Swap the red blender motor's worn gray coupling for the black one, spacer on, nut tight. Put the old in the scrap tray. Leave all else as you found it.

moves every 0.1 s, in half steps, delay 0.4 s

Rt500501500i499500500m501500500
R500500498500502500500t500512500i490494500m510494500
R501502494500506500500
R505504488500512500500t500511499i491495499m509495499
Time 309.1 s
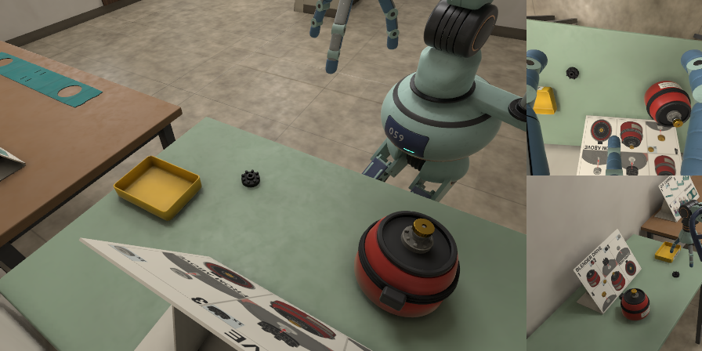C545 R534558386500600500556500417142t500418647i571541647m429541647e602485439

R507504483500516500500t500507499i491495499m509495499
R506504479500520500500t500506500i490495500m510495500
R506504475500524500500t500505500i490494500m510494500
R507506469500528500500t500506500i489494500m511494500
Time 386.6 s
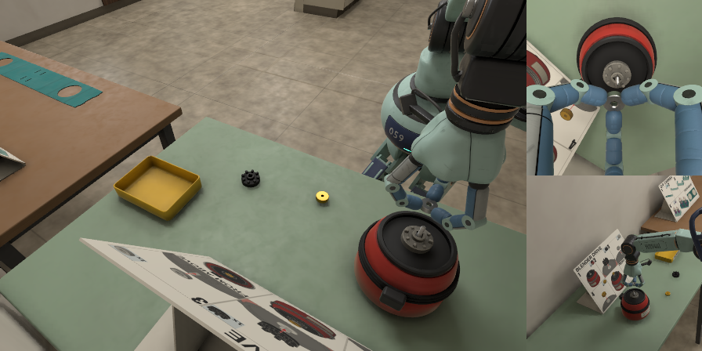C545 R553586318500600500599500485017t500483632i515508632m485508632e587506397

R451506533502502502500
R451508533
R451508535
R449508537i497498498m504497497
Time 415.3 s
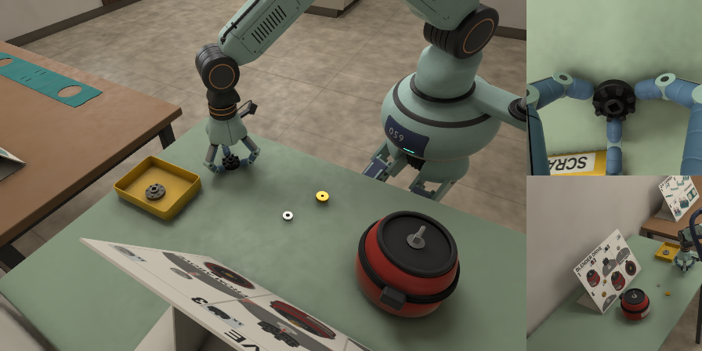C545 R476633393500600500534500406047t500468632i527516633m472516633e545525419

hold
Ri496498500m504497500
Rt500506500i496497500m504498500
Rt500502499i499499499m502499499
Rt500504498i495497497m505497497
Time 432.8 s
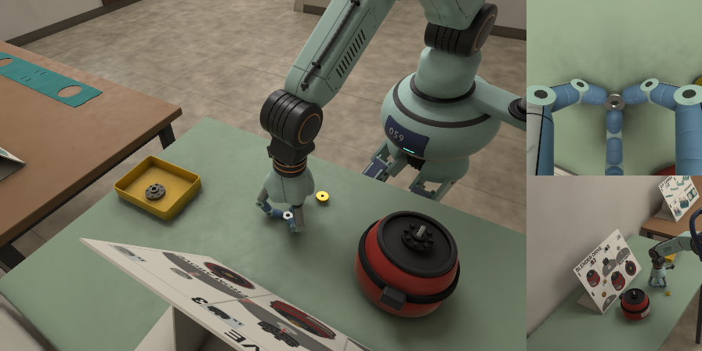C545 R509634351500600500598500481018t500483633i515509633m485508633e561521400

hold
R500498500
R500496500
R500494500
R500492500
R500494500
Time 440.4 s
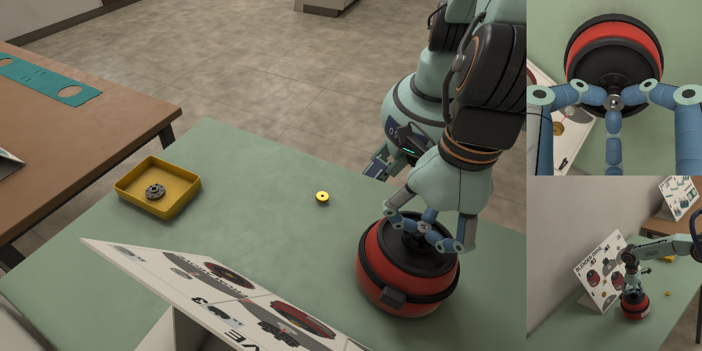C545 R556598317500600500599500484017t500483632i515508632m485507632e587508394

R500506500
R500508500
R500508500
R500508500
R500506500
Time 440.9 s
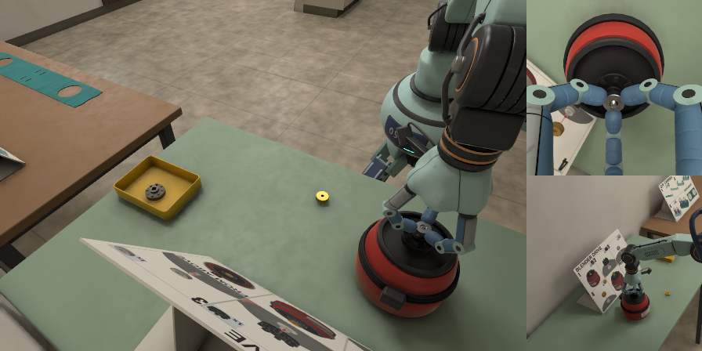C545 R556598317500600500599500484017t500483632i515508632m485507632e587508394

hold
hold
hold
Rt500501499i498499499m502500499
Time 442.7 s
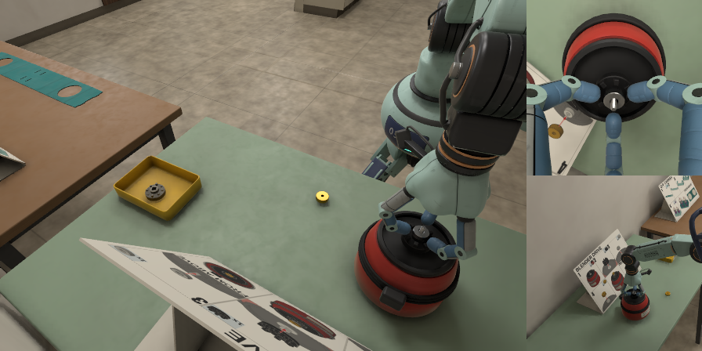C545 R556599317500600500599500484032t500476633i521511632m479511632e586509393

R500472500
R500482500
hold
hold
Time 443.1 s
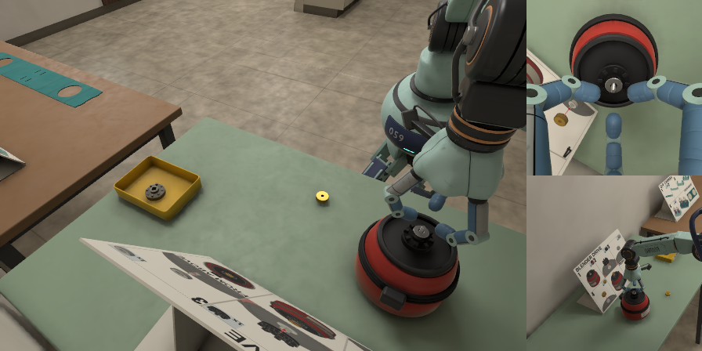C545 R556591317500600500599500484032t500476633i521511632m479511632e587507395

hold
Rt500498502i502502502m498502502
Rt500486511i512508511m488508511
Rt500467516i530518517m470518517
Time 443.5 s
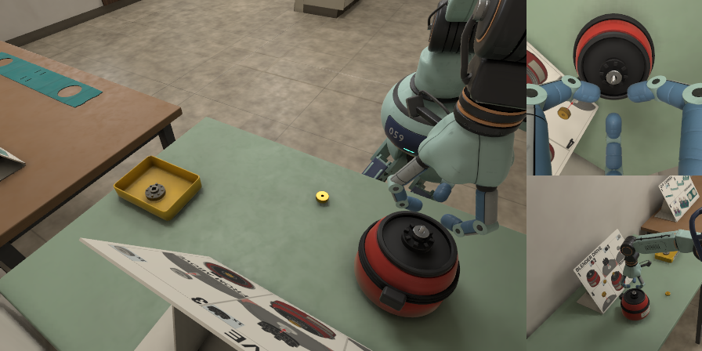C545 R556586317500600500599500484032t500476633i521511632m479511632e588506396

Rt500454513i541524513m459524513
Rt500457504i538522504m462522504
Rt500472498i524514498m476514498
hold
hold
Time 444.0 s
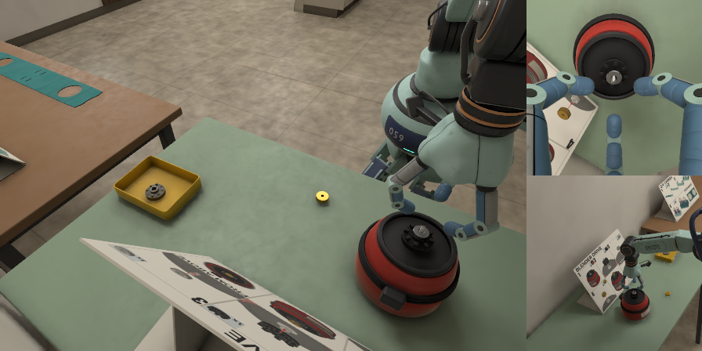C545 R556586317500600500599500484059t500462643i532519643m468519643e588506396

hold
R498498502t500513500i490495500m510494500
R495498507
R491500513i491495499m509495499
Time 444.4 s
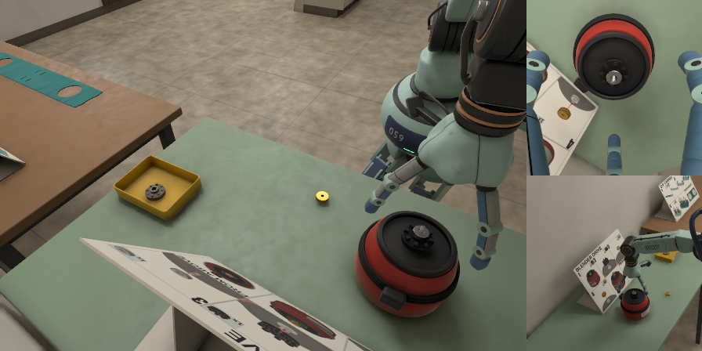C545 R556586317500600500599500484142t500419647i570540647m430540647e588506396

R489500517t500507499i492495499m508495499
R488500521t500505499i492495499m509495499
R484500526t500505500i490494500m510494500
R481500532t500506500i490494500m511494500
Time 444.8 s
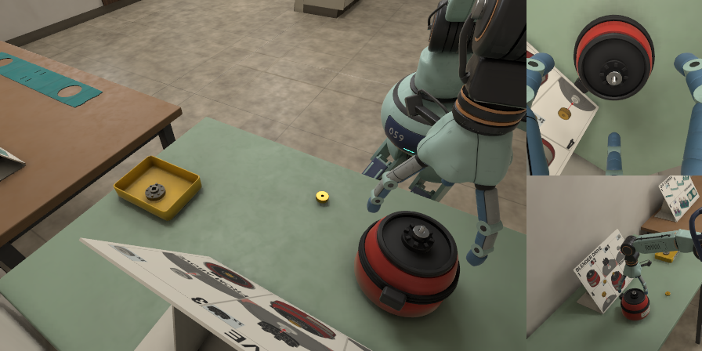C545 R555586318500600500599500484128t500428647i563537648m437536648e588506396

R477500536t500507500i489494500m511494500
R476500540t500508500i490494500m511494500
R472500543t500508500i490494500m510494500
R472500547500502500500t500508500i490494500m510494500
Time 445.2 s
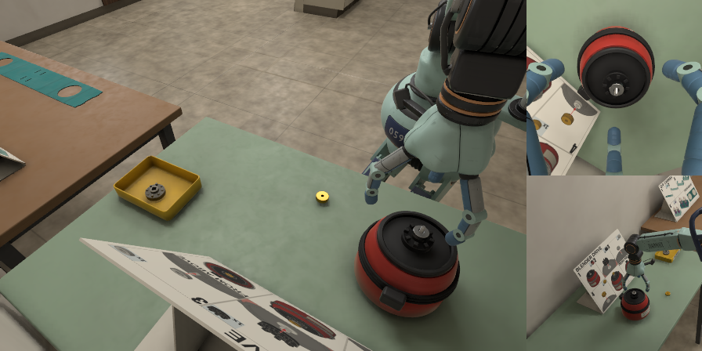C545 R552586323500600500599500484106t500436647i552530647m449530646e587503401

R472498549t500508500i490494500m510494500
R470500551t500508500i490494500m510494500
R468500551t500512500i490494500m510494500
R467502553t500512500i494497500m504498500
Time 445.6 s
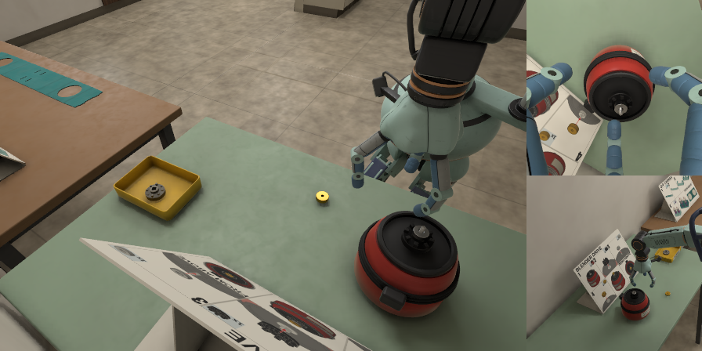C545 R547586331500600499599500484084t500444647i541524647m460523647e586500405

R465504555t500512500i496497500m504498500
R467512553502502500500t500512500i497498500m503498500
R468522551t500502499i496498499m504498499
R472536543t500504498i491495497m509495497
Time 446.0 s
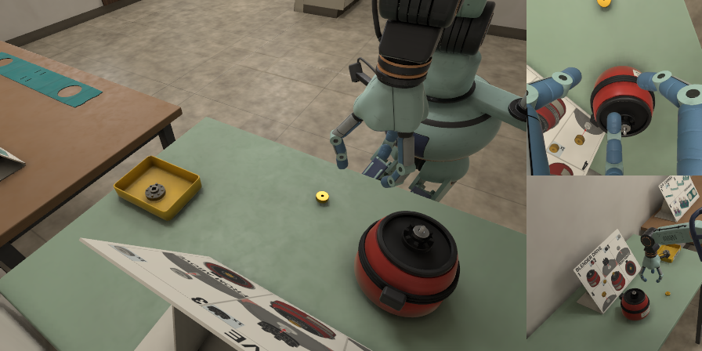C545 R540586344500600499599500483055t500457647i528516647m472516647e586496414

R479548536t500501500i498499500m501499500
R484554528t500506500i496498499m504498499
R488556521t500506499i497498499m503498499
R489556515t500499501i502501501m498501501
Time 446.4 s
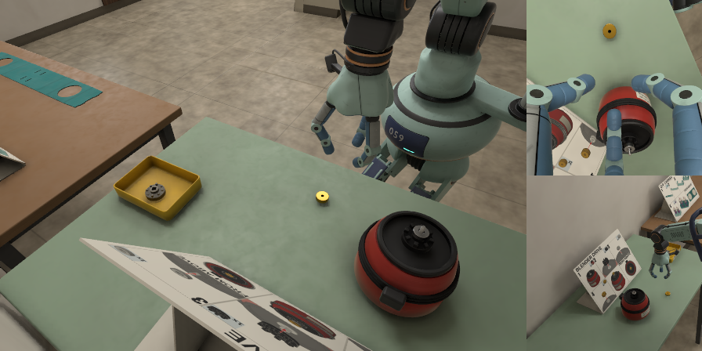C545 R533589354501600500598499482043t500469647i525514647m475514647e585495417

R493556513t500500501i504502502m496502502
R495556509500502502500i505503502m495503502
R496552504
R498550502
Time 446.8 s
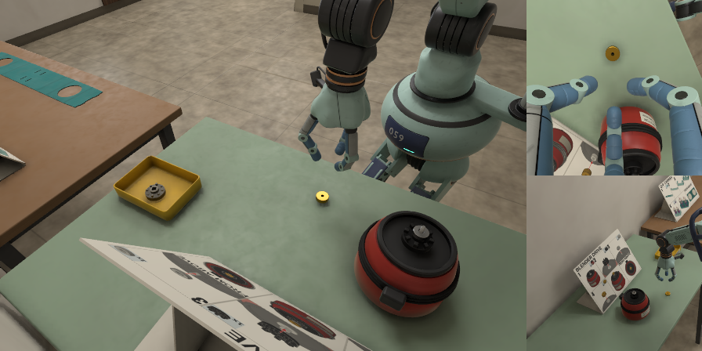C545 R529601361501600500598499483033t500472646i520512645m480512645e581497417

R498544500
R500538500
R502532500
R502526500
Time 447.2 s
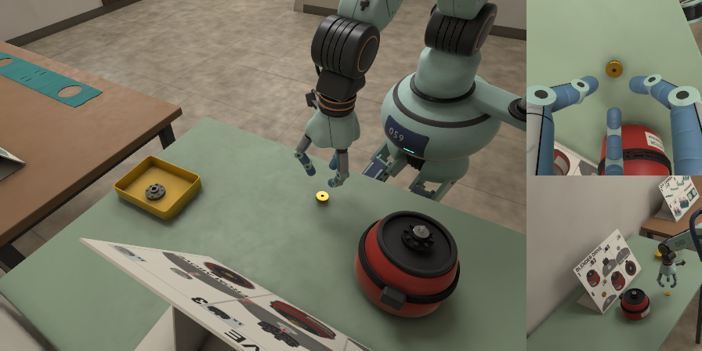C545 R528613362500600500598500482039t500472647i524514647m476514647e578500414

R500522500
R500516500500502500500
R500510500
hold
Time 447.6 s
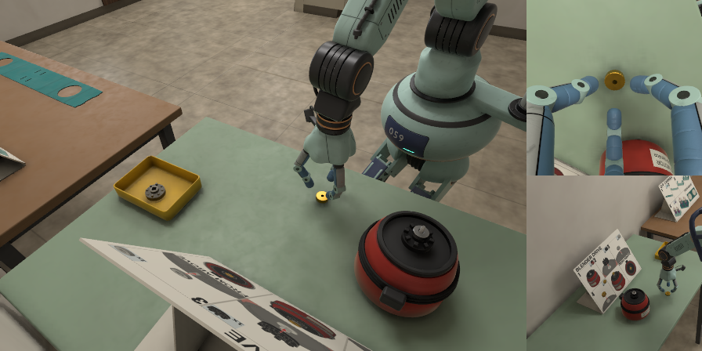C545 R528621363500600500598500482039t500472647i524514647m476514647e575503411

hold
hold
R500504500
R500508500
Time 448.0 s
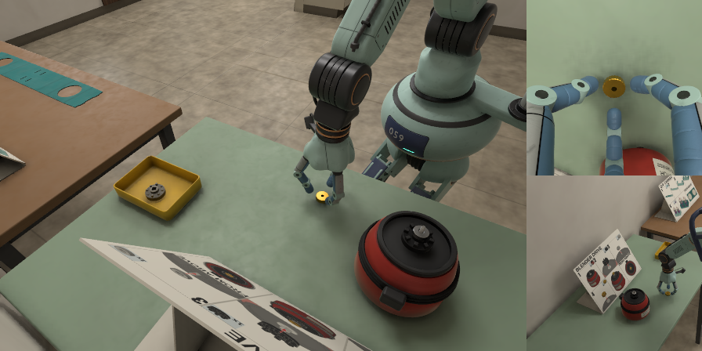C545 R528625363500600500598500481039t500472647i524514647m476514647e573505409

R500512500
R500514500
R500514500
R500512500
R498510500
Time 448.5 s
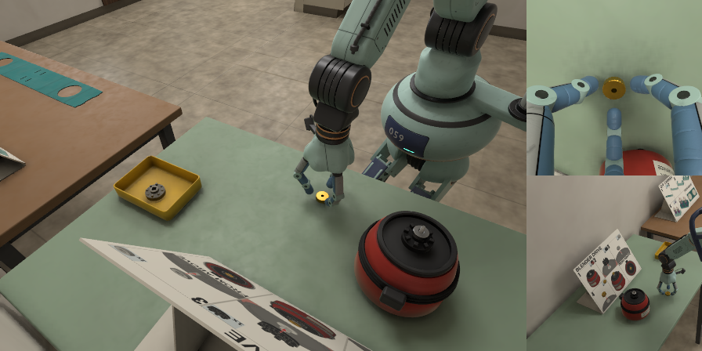C545 R528626363500600500598500481039t500472647i524514647m476514647e573505409

R498508500
R500504500
hold
Rt500505500i495497500m505497500
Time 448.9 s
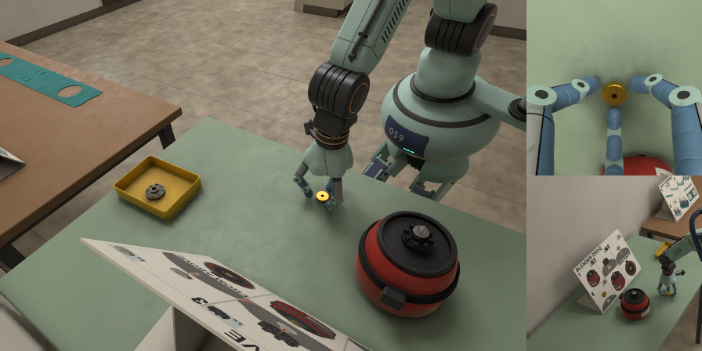C545 R528629362500600500598500481039t500472647i524514647m476514647e572506408

hold
Rt500505500
Rt500505500i495497500m505497500
Rt500505500i495497500m505498500
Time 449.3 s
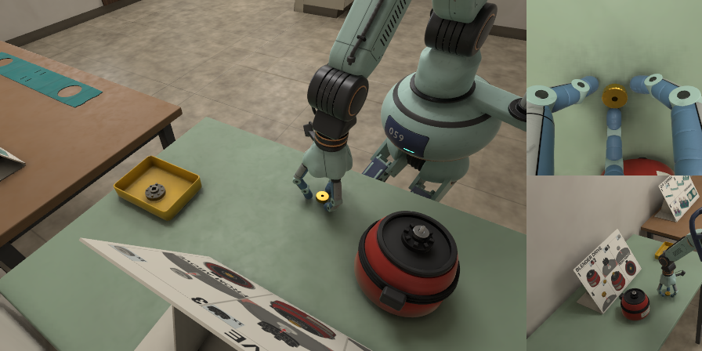C545 R528630363500600500598500481039t500472647i524514647m476514647e571507408

Rt500505500m505498500
Rt500501499i498499499m502499499
Rt500505498i493496497m507496497
Rt500509496i488493494m512493494
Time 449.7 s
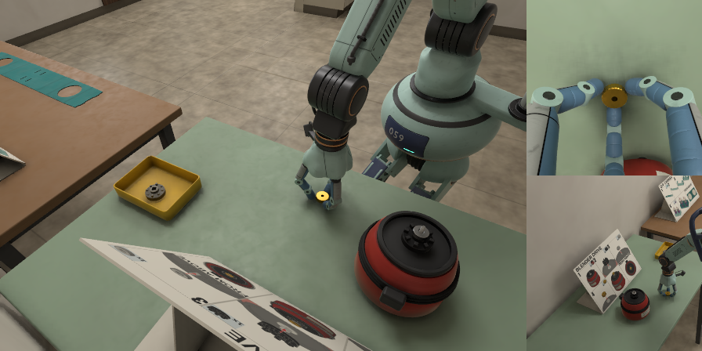C545 R528630363500600500598500481026t500479647i519511647m481511647e571507408

Rt500511495i486492492m514492492
hold
Rm513492493
hold
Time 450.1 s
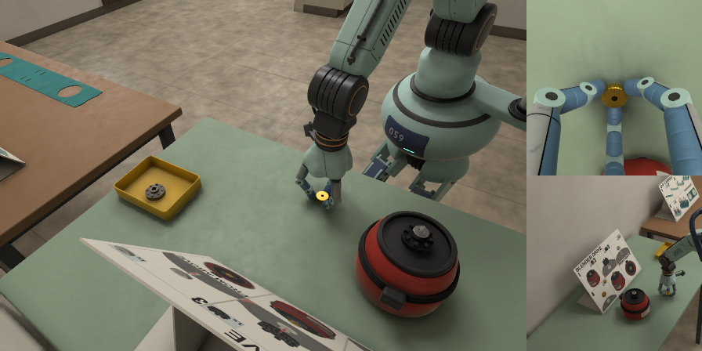C545 R528630363500600500598500481023t500481647i517510647m483510647e572507408

hold
R500496500
R500490500
R500484500
R500478500
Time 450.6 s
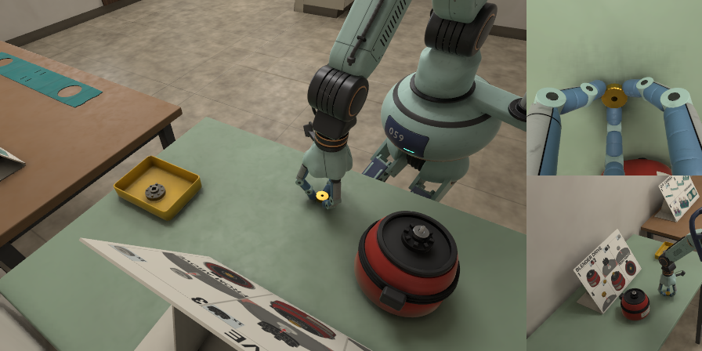C545 R528630363500600500598500481021t500481646i517509646m483510646e571507408

R500470500
R500464500
R500458498
R502454500
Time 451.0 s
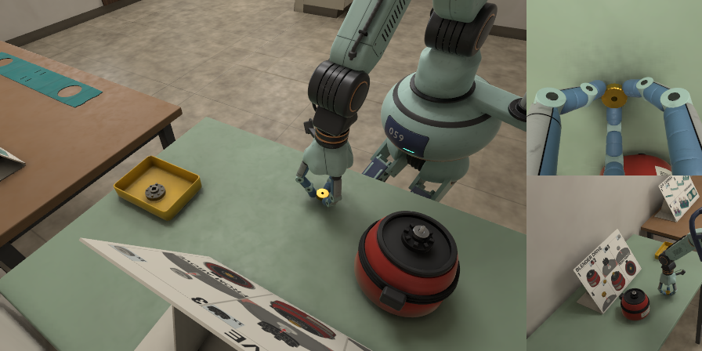C545 R528627363500600500598500481021t500481646i517509646m483509646e572506408

R502448500500494500500
R502444498500490500500
R505440491500486498500
R509438483500482498500
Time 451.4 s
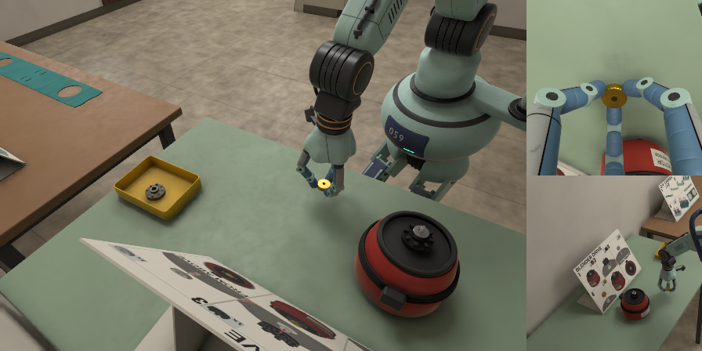C545 R528618362500600500598500481021t500481646i517509646m483509646e576502412

R514438477500480500500
R517438470500478500500
R519440466500476500500
R521442464500476500500
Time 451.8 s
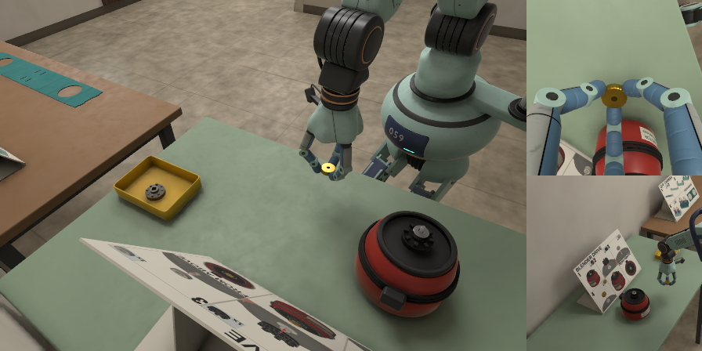C545 R529606361500600500599500490021t500481646i517509646m483509646e579498415

R524446460502476500500
R528454453500474498500
R531468447500474498500
R535480441500472500500
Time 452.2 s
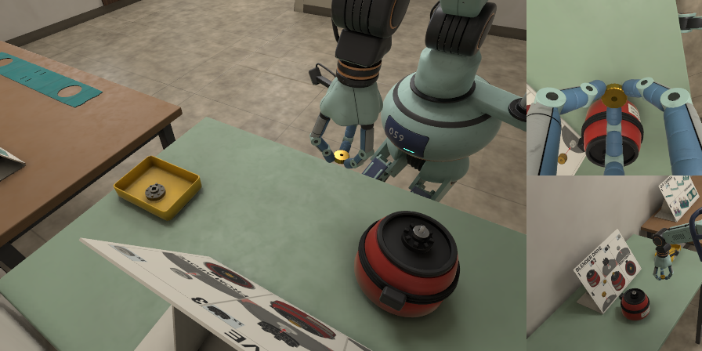C545 R533593354500600500600500507021t500481646i517509646m483509646e584496416

R537490438500472500500
R537496442500474500500
R537496442500474500500
R535496445500472498500
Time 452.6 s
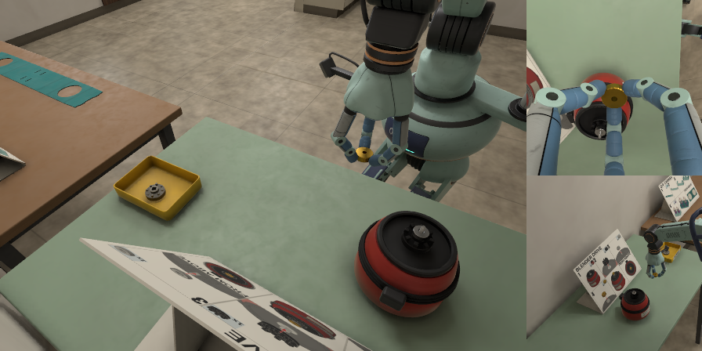C545 R539584344500600500596500526021t500481646i517509646m483509646e586496414

R531496447498474498500i487494494
R530498451498476500500
R528502455498476500500
R526508459500476500500
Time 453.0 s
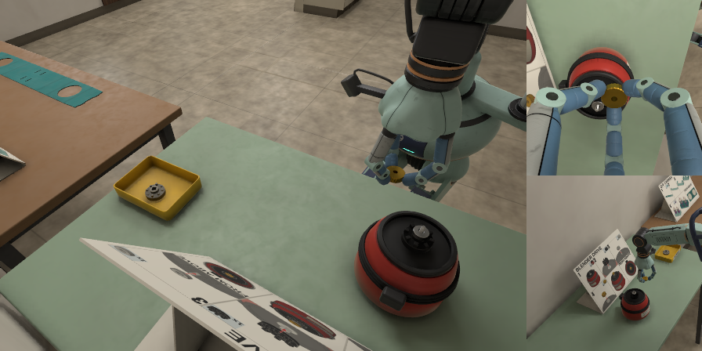C545 R547582330500600501589500546021t500481646i517509646m483509646e587500406

R518520472500478500500
R511528483500480500500
R503528494498482498500
R500524498498484498500
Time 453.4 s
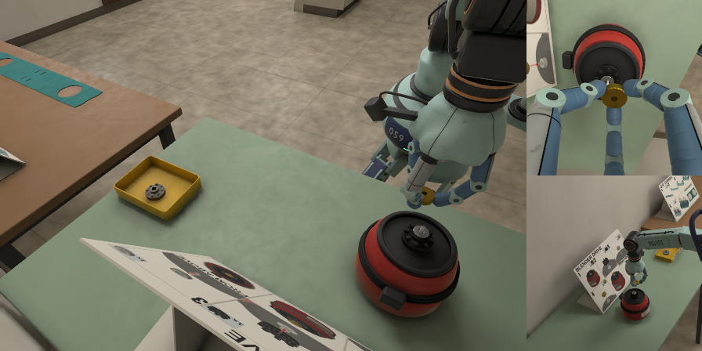C545 R554583319500600500577500564021t500481646i516509646m483509646e588505398

R500518500500490500500
R500512500
R500506500500498500500
hold
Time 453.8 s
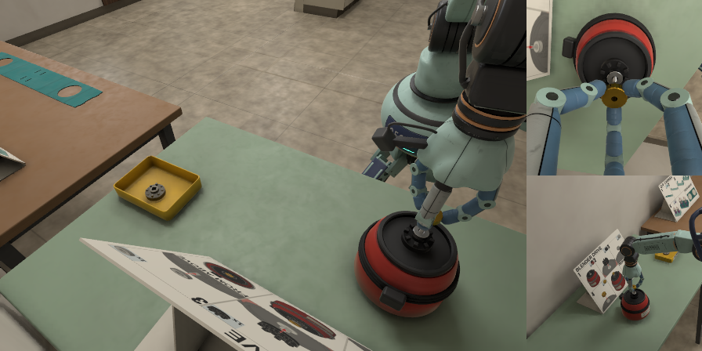C545 R556588317500600500568500573021t500481646i516509646m483509646e587507395

hold
R500502502
R500504502
R500506500
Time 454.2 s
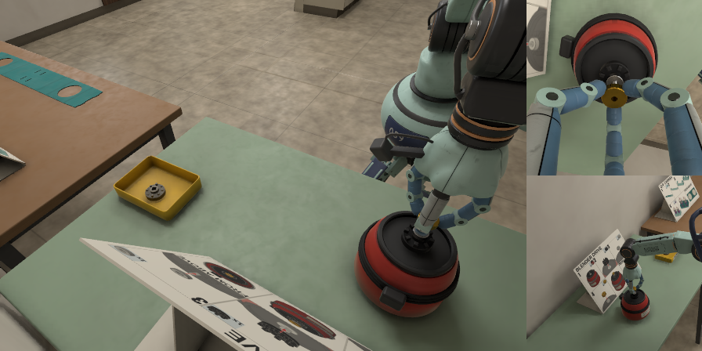C545 R556590317500600500565500576021t500481646i516509646m483509646e587507395

R500506500
R500506500
hold
R500502500
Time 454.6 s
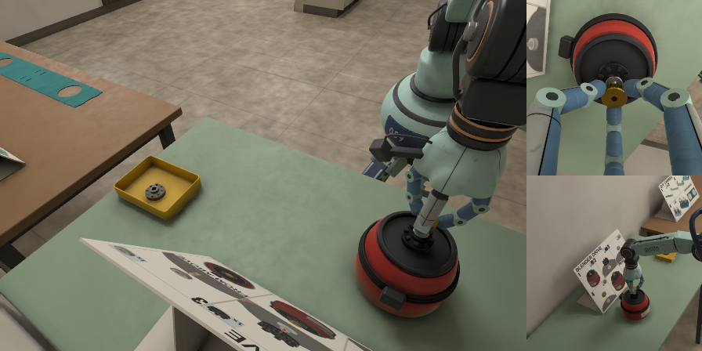C545 R556591317500600500565500576021t500481646i516509646m483509646e587507395

R500504500
hold
R500502500
R500502500
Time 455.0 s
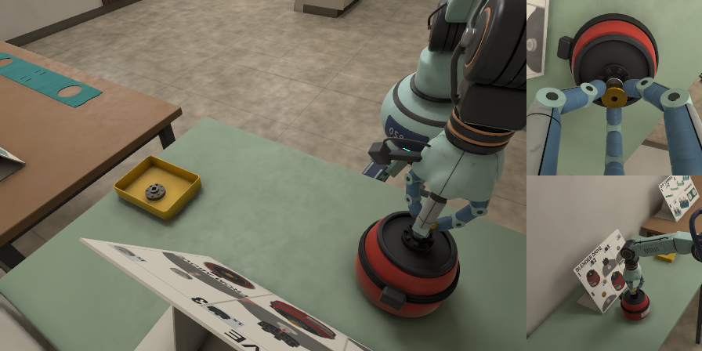C545 R556592317500600500565500576021t500481646i516509646m483509646e587507395

R500504500
R500504500
hold
R500502500
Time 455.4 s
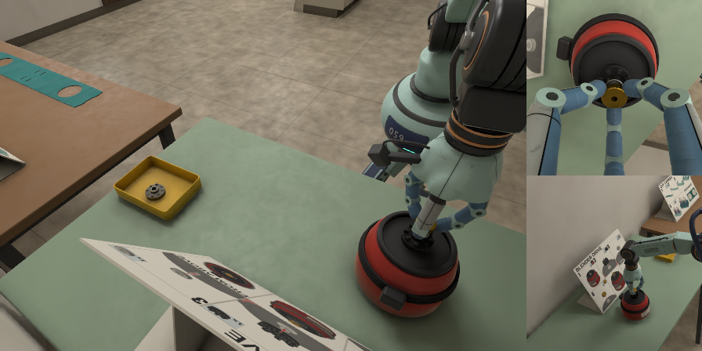C545 R556593317500600500565500576021t500481646i516509646m483509646e587507395

R500504500
hold
R500502500
hold
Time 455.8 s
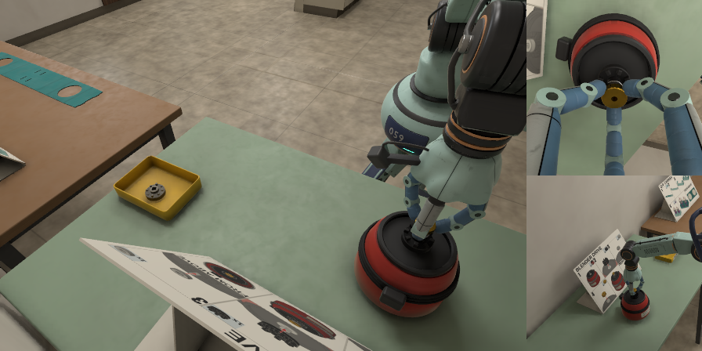C545 R556593317500600500565500576021t500481646i516509646m483509646e587508394

hold
R500500500500512500500
R500502500500524500500
R500502500500536500500
R500500500500550500500t500511495i487493494m512491494
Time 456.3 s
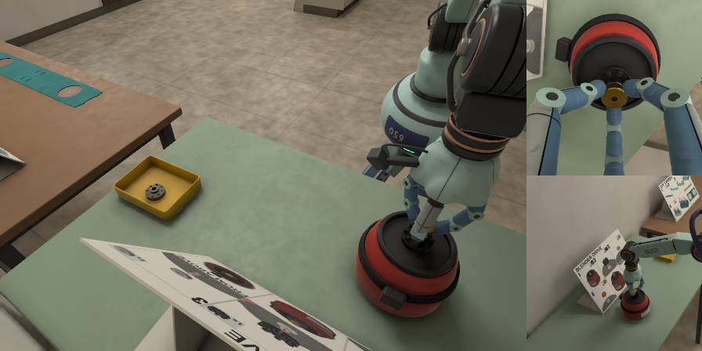C545 R556594317500600500565500576022t500481646i516509646m483509646e587508394

R500500500500564500500
R500502500500576500500
R500502500500588500500
R500502500500600500500
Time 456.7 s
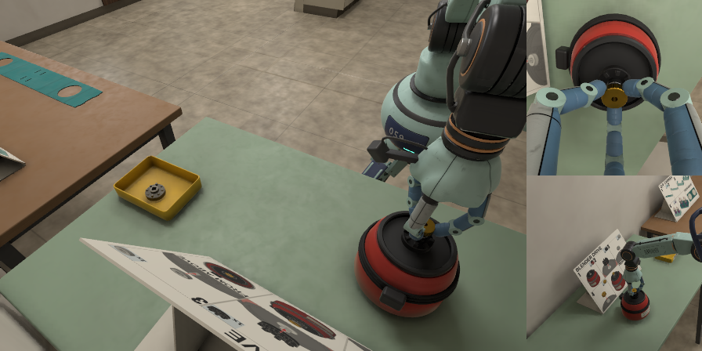C545 R556594317500600500583500555021t500481646i517509646m484510646e587508394

R500502500500604500500
R500502500500608500500
R500502500500606500500
R500500500500604500500
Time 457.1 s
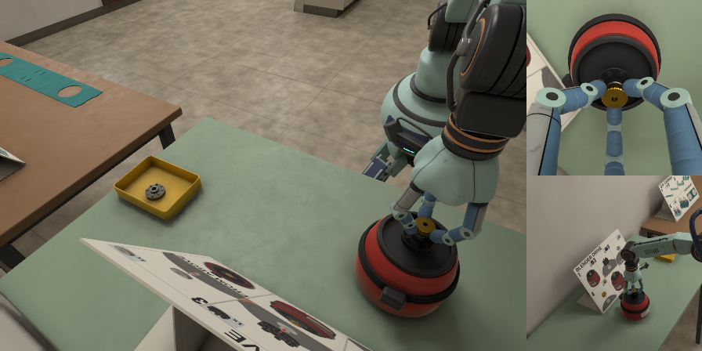C545 R555594317500600500600500503021t500482646i517509646m483510646e587508394

R500500500500606500500
R500502500500608500500
R500502500500604498500
R500500500500606498500
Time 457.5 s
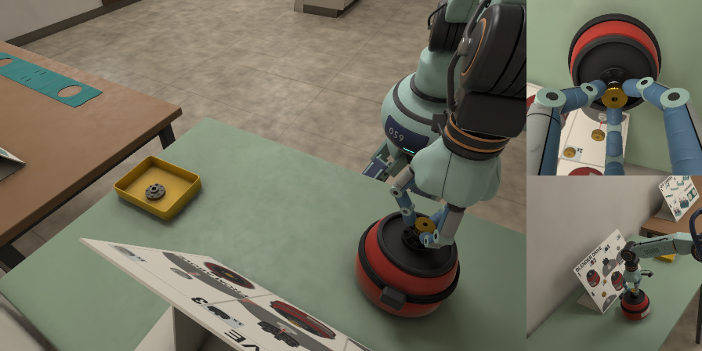C545 R556594317500600500571500430021t500482646i517509646m483510646e587508395

R500500500500606500500
R500500500500606500500
R500500500500606500500
R500502500500604500500
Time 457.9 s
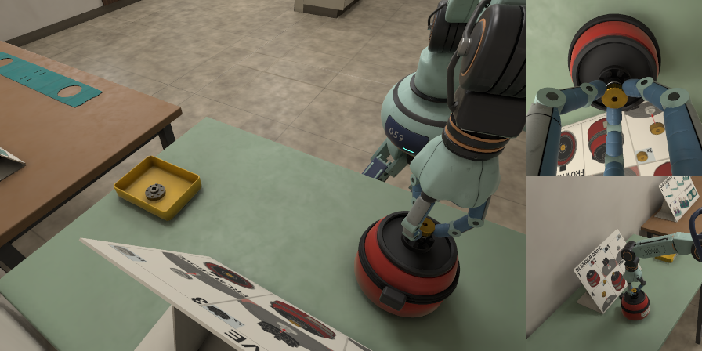C545 R556594317500600500499500400021t500482646i517509646m483510646e587508394

R500502500500606500500i486494493
R500500500500608500500
R500500500500606500500
R500500500500606500500
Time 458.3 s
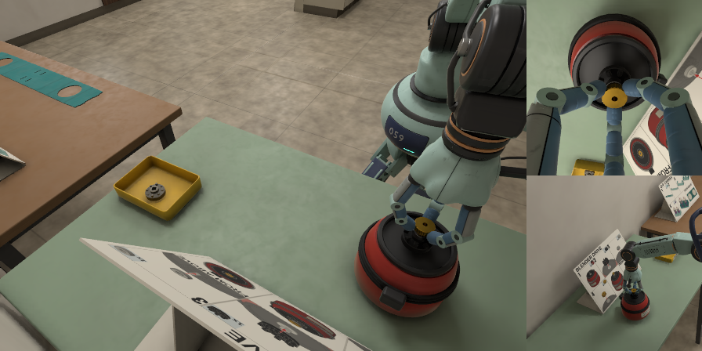C545 R556594317500600500421500439021t500482646i517509646m484510646e587508394

R500502502500606500500
R498502502500606500500
R498500500500604500500
R500502500500604500500
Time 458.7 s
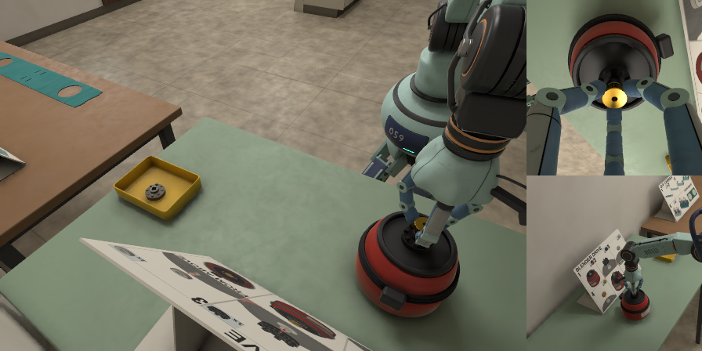C545 R556594317500600500400500505021t500482646i517509646m483510646e587508394

R500502502500594500500
R500500502500582500500
R500502500500570500500
R500502500500556500500
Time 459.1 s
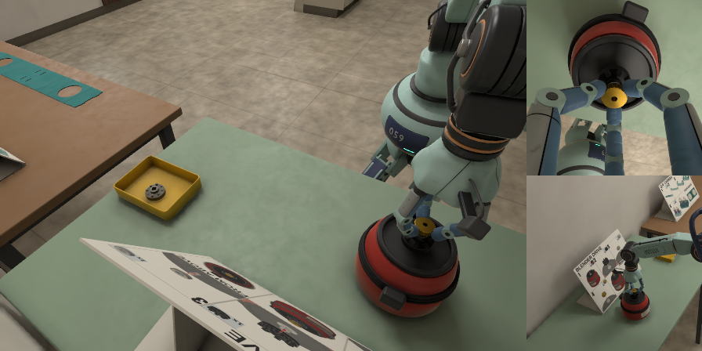C545 R556594317500600500435500576021t500481646i517509646m483509646e587508394

R500502500500542500500
R500502500500530500500
R500500502500516500500
hold
